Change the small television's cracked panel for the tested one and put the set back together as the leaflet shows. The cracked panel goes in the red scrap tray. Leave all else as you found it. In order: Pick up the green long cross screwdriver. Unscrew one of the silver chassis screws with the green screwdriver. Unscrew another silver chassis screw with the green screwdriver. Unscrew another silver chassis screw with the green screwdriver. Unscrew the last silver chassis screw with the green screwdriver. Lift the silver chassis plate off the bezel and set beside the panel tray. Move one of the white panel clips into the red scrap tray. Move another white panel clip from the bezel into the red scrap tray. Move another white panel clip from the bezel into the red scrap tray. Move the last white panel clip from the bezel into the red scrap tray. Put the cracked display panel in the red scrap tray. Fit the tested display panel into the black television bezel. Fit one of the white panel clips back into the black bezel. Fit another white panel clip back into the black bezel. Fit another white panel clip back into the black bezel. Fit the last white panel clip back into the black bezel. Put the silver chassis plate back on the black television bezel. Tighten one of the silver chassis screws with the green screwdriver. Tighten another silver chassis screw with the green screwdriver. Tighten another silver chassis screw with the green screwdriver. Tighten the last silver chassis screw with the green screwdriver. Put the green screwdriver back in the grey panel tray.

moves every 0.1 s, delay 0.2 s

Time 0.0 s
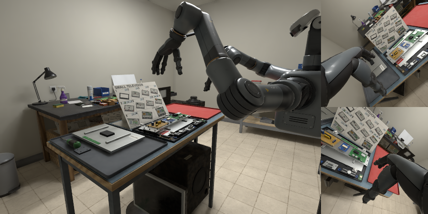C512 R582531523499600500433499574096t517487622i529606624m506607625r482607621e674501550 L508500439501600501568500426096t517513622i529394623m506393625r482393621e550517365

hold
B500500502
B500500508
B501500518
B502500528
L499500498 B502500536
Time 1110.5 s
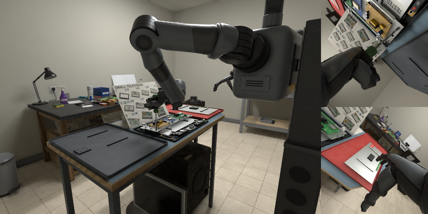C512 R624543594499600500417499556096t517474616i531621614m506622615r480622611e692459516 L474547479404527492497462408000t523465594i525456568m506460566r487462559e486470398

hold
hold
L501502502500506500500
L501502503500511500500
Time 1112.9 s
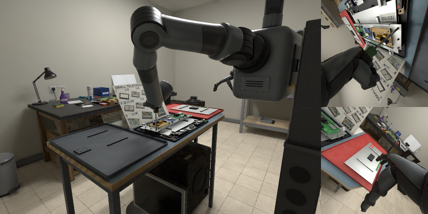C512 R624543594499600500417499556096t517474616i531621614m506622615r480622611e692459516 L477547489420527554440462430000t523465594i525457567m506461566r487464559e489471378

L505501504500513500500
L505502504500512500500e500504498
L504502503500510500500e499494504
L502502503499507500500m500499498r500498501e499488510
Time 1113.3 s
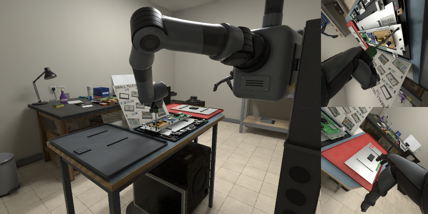C512 R624543594499600500417499556096t517474616i531621614m506622615r480622611e692459516 L479547492431526567428462441000t523465594i525457567m506461566r487464559e490473375

L501502502499504500500m500498497r500497502e499492507
L500502500m500497497r500496502
Lr500495502
Lm500498495
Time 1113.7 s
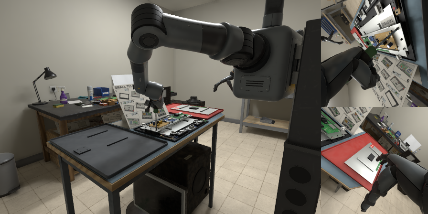C512 R625543594499600500417499556096t517474616i531621614m506622615r480622611e692459516 L480547493439527574423461450000t523465594i525457568m506460566r487463559e490469378

L502502500501502500500
L504502501501507500500
L505502502500512500500
L505502502500514500500
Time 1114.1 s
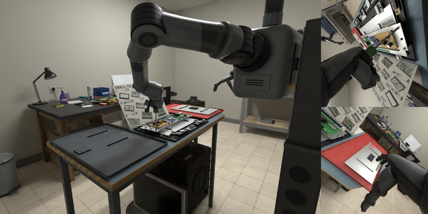C512 R624543594499600500417499556096t517474616i531621614m506622615r480622611e692458516 L480547494439526575422462450000t523465594i525456568m506459566r487461560e489469378

L505502501500514500500
L506501500499513500500
L505501500499511500500
L503501500500506500500
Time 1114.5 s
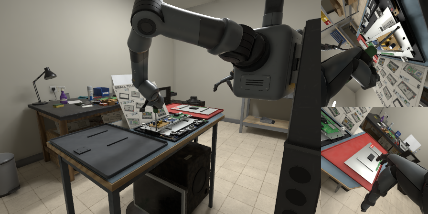C512 R624543594499600500417499556096t517474616i531621614m506622615r480622611e692458516 L483547495455526585414462466000t523465594i525456568m506459566r487461560e489459387

hold
hold
L503501500500506500500
L505501501500512500500
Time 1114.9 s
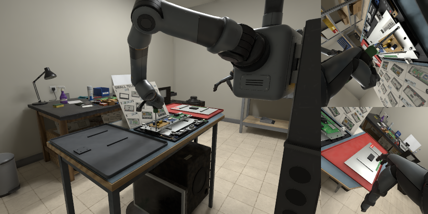C512 R624543594499600500417499556096t517474616i531621614m506622615r480622611e692458516 L484547496463527589411462474000t523465594i525456568m506459566r487461560e490457391

L507501501500514500500
L507501500500513500500
L506501500500513501500
L506501499500513501500
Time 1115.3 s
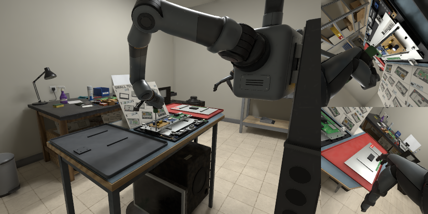C512 R624543594499600500417499556096t517474616i531621614m506622615r480622611e692458516 L487547497475526593408462486000t523465594i525456568m506460566r487461560e490455395

L504501499500508500500
hold
L500501499500501500500
hold
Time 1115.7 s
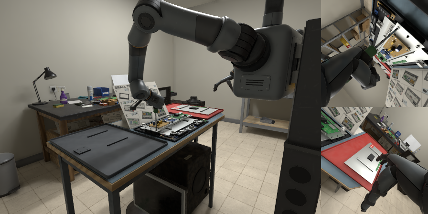C512 R624543594499600500417499556096t517474616i531621614m506622615r480622611e692458516 L489547497490527596408462501000t523465594i525456568m506460566r487461560e490455399

L501501498500501500500
L503502499500506500500
L505502499500511500500
L506502498500513500500
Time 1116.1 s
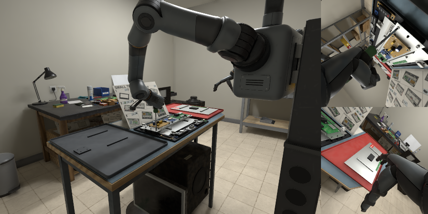C512 R624543594499600500417499556096t517474616i531621614m506622615r480622611e692458516 L490547497491527596408462502000t523465594i525456568m506460566r487461560e490455400

L506501497501513500500
L506501497501514500500
L506501497500513500500
L504501498500508500500
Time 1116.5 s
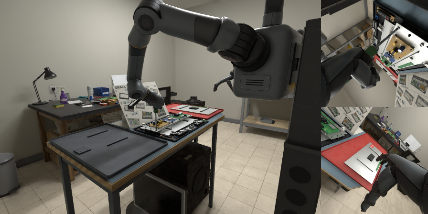C512 R624543594499600500417499556096t517474616i531621614m506622615r480622611e692458516 L493547497508527596409462518000t523465594i525456568m506460566r487461560e490455405

hold
hold
hold
L502501498501506500500
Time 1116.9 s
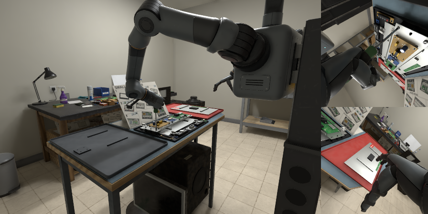C512 R624543594499600500417499556096t517474616i531621614m506622615r480622611e692458516 L495547497519527594412462528000t523465594i525456568m506460566r487461560e490456408

L505501497500512500500
L505501497500514500500
L505501497500514500500
L506501496500513500500
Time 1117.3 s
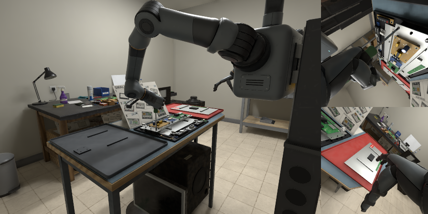C512 R624543594499600500417499556096t517474616i531621614m506622615r480622611e692458516 L496547496529527592416462538000t523465594i525456568m506460566r487461560e490456410

L506502496501513500500
hold
L501502498500503499500
hold
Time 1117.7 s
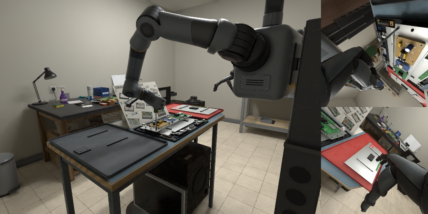C512 R624543594499600500417499556096t517474616i531621614m506622615r480622611e692458516 L500547495545527585424462552000t523465594i525456568m506460566r487461560e491458415

hold
L501501497501506500500
L504501497501512500500
L504501497501514499500
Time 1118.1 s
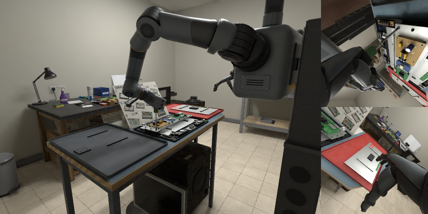C512 R624543594499600500417499556096t517474616i531621614m506622615r480622611e692458516 L500547495547527584425462554000t523465594i525456568m506460566r487461560e491458416

L504501496501513499500
L504501495501513500500
L504501495501513500500
L502501497501509499500
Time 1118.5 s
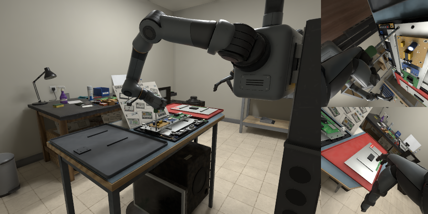C512 R624543594499600500417499556096t517474616i531621614m506622615r480622611e692458516 L502547493562527574436462567000t523465594i525456568m506460566r487461560e493459423

hold
hold
hold
L502501496501507499500
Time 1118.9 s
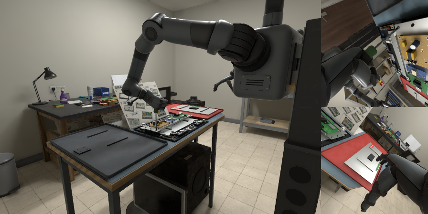C512 R624543594499600500417499556096t517474616i531621614m506622615r480622611e692458516 L504547492569527568443462573000t523465594i525456568m506460566r487461560e495460428

L504501493501514499500
L504502493501517500500
L503501494501516500500
L501501496500510499500
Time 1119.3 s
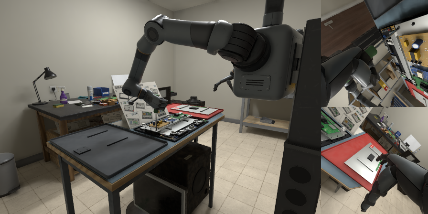C512 R624543594499600500417499556096t517474616i531621614m506622615r480622611e692458516 L505547490576527559453462579000t523465594i525456568m506460566r487461560e496460432

hold
hold
L499501499501501499500
L500501499501502499500
